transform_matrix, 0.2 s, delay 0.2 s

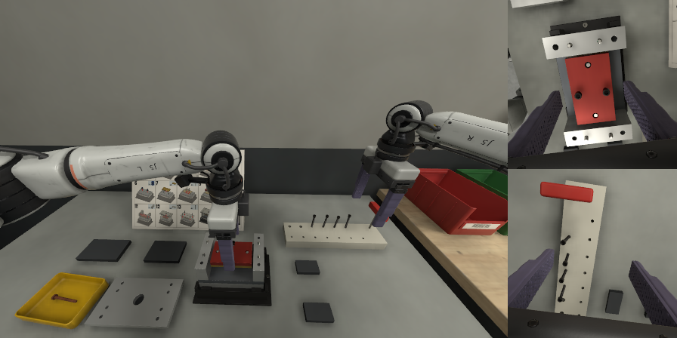R 521 -331 179, 0 0 -100, -100 4 0, 102. L 422 51 145, 0 0 -100, 100 -3 0, 84. Base. Camera 160 -1 526, 86 -1 -51, -1 -100 0
right matrix: -0.038 -0.999 0.000 0.521 -0.999 0.038 -0.002 -0.331 0.002 0.000 -1.000 0.179; gripper: 0.102
left matrix: 0.029 1.000 0.002 0.422 1.000 -0.029 -0.001 0.051 -0.001 0.002 -1.000 0.145; gripper: 0.084
base: 0.000 0.000 0.000

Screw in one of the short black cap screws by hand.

right matrix: -0.036 -0.999 0.001 0.521 -0.999 0.036 -0.002 -0.331 0.002 -0.001 -1.000 0.179
left matrix: -0.476 0.879 0.002 0.425 0.879 0.476 -0.001 0.051 -0.002 0.002 -1.000 0.171; gripper: 0.034
